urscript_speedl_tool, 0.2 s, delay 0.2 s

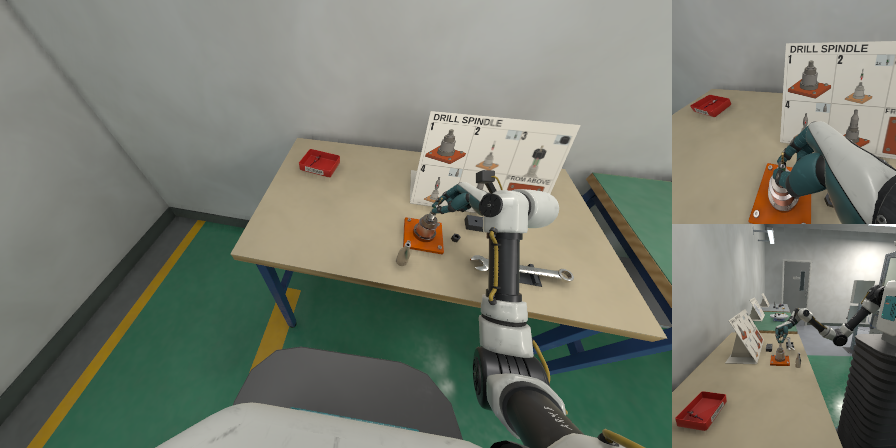R 278 491 457, -59 79 19, 30 0 95, 0, tips 15 36 124, 16 57 125, 7 45 63, -10 43 56, -22 42 51. Base. Camera 628, 0 78 63, 100 0 0

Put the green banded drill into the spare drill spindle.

speedl(in_tool([0.000, 0.004, 0.002, 0.00, 0.00, 0.00]), a=5)
rq_move(255)
set_thumb([0.000, 0.000, 0.000])
set_index([0.000, 0.000, 0.000])
set_middle([0.000, 0.000, 0.000])
set_ring([0.000, 0.000, 0.000])
set_little([0.000, 0.000, 0.000])
set_base([0.000, 0.000, 0.00])
